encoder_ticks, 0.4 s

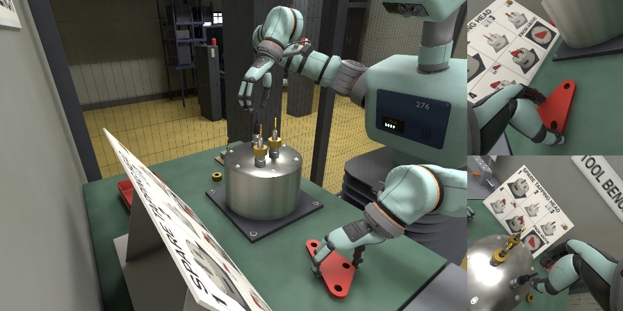R joints 115 75 -67 117 114 -96 90, 519 -150 254, 0 0 -100, 98 18 0, 28, tips 13 20 104, 18 59 105, 3 61 105. L joints 90 73 -84 122 67 -61 83, 527 161 16, -1 -3 -100, -94 34 0, 64, tips 13 -3 105, 18 -79 105, 4 -79 106. Torso joints 144. Base. Camera 848 387 429, -39 -81 -44, -89 45 -3
3355,2906,1282,3383,3340,954,3071,28,13,20,104,18,59,105,3,61,105,3070,2880,1093,3441,2813,1358,2993,64,13,-3,105,18,-79,105,4,-79,106,144,0,0,2048

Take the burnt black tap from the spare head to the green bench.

3338,2905,1274,3403,3313,966,3089,30,13,18,104,18,61,105,3,60,105,3070,2881,1093,3443,2813,1358,2993,48,14,-36,100,17,-57,105,4,-68,105,144,0,0,2048
